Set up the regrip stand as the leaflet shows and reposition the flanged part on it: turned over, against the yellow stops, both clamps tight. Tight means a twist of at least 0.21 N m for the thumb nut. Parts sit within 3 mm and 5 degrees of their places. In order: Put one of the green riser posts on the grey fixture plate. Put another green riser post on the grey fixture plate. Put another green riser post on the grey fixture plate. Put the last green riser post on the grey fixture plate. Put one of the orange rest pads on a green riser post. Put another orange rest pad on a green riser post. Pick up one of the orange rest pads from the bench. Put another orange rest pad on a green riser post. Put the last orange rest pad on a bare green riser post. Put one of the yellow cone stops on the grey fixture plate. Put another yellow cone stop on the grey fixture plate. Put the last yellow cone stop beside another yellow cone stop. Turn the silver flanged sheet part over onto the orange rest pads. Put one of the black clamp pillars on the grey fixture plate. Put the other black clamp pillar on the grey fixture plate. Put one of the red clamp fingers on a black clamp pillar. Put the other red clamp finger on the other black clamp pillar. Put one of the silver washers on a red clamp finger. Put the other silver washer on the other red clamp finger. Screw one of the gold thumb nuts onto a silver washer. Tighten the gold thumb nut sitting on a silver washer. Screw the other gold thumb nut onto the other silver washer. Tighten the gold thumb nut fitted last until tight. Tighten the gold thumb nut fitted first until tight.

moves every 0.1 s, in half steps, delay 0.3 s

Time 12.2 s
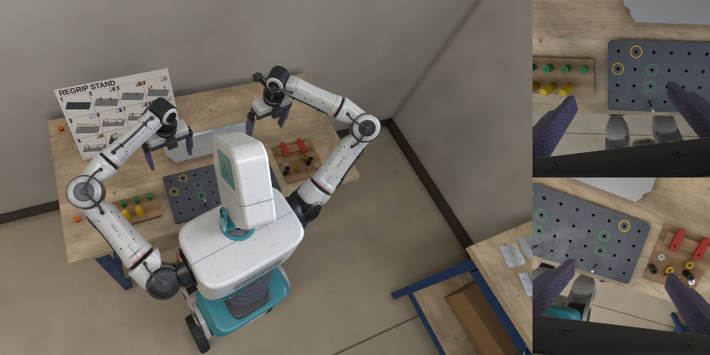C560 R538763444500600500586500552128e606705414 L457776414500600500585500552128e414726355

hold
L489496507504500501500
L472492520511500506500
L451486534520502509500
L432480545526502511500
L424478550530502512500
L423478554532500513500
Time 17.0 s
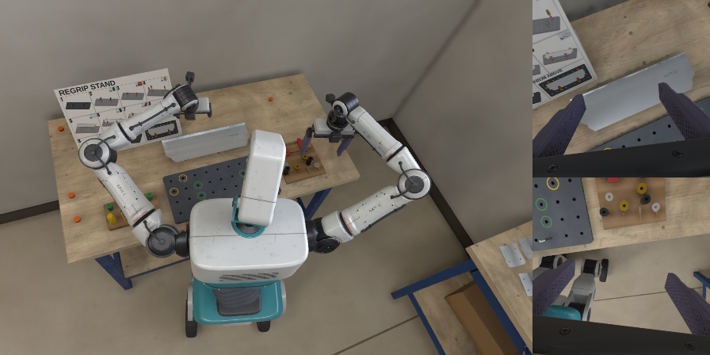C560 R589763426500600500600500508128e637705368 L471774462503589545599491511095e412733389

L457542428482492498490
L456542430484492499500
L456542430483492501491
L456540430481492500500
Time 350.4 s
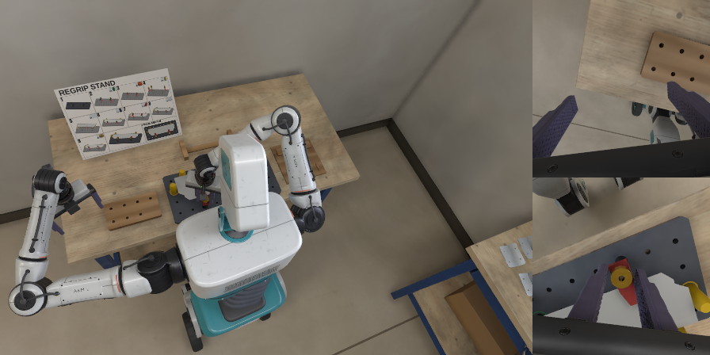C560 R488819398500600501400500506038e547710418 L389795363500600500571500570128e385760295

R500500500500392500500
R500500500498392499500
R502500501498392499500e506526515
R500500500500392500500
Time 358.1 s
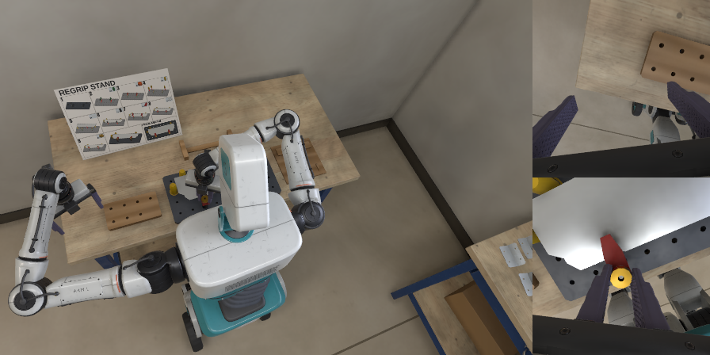C560 R487819398500600500598500482027e552735433 L389795363500600500571500570128e385760295

R500500500502574501500
R500500500499574502500
R500500500499574502500
R500500500500574500500
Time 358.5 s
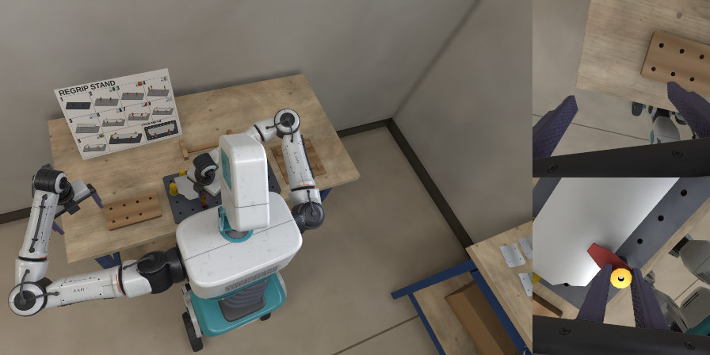C560 R487819398500600501576500435027e552733432 L389795363500600500571500570128e385760295

R500500500502574501500
R500500500502574501500
R500500500500572500500
R500500500500572500500
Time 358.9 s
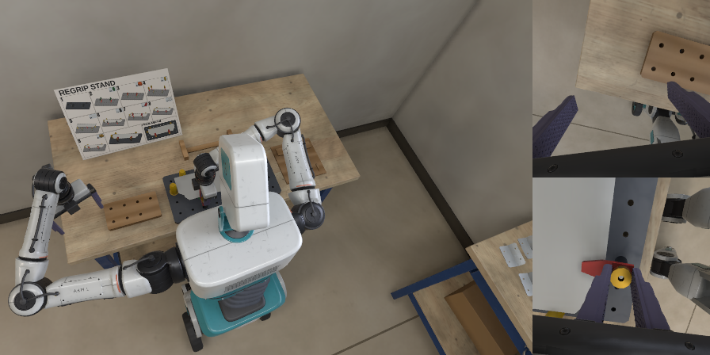C560 R488819398500600500530500405027e552731431 L389795363500600500571500570128e385760295

R500500500500574500500
R500500500500574500500
R500500500502574501500
R500500500502574501500
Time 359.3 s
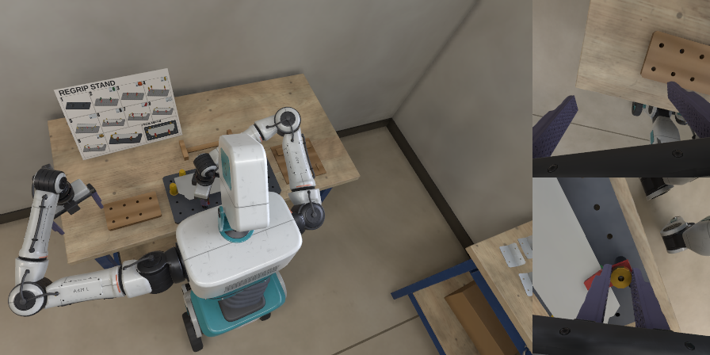C560 R488819398500600501475501403027e551728430 L389795363500600500571500570128e385760295

R500500500500574500500
R500500500500574500500
R500500500500574500500
R500500500500574500500
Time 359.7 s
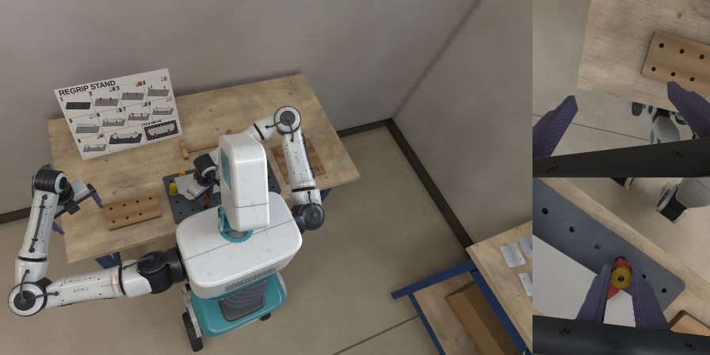C560 R488819398500600501427501431027e551725429 L389795363500600500571500570128e385760295

R500500500500574500500
R500500500500572500500
R500500500500572500500
R499500502500574500500
